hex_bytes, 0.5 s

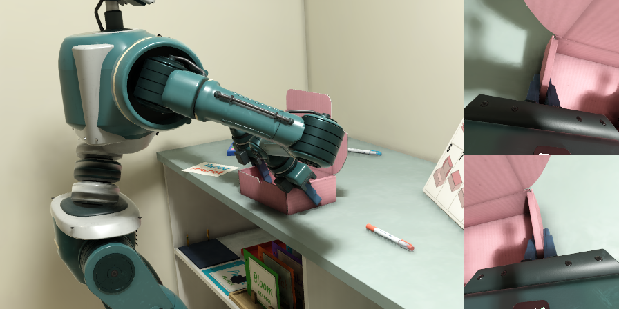R 158 514 1499, 53 79 31, 50 0 -86, 9. L 50 513 1686, 32 93 19, 50 0 -86, 10. Base. Camera 1338, -2 25 97, 100 8 0

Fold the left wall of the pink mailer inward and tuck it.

800800800800800800FFF8458078037FEAF1811EAE800800800
